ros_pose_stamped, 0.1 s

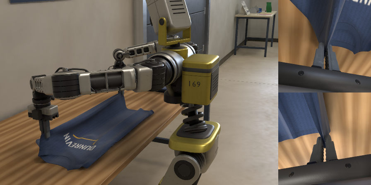R 448 -335 900, -3 0 -100, 100 -3 -3, 7. L 468 294 901, -3 0 -100, -100 3 3, 5. Base. Camera -386 1328 1457, 38 -88 -29, -92 -40 -1
right_pose: {position: {x: 0.4481, y: -0.3350, z: 0.9005}, orientation: {x: -0.719, y: -0.695, z: 0.013, w: 0.010}}
right_gripper: {position: 0.0066}
left_pose: {position: {x: 0.4683, y: 0.2936, z: 0.9011}, orientation: {x: 0.697, y: -0.717, z: -0.010, w: 0.008}}
left_gripper: {position: 0.0053}
base: {forward: 0.0000, left: 0.0000, turn_left: 0.000}

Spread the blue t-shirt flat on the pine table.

right_pose: {position: {x: 0.4318, y: -0.3342, z: 0.9185}, orientation: {x: -0.719, y: -0.695, z: 0.015, w: 0.012}}
right_gripper: {position: 0.0062}
left_pose: {position: {x: 0.4519, y: 0.2938, z: 0.9197}, orientation: {x: 0.696, y: -0.717, z: -0.015, w: 0.013}}
left_gripper: {position: 0.0070}
base: {forward: -0.0001, left: 0.0000, turn_left: 0.000}
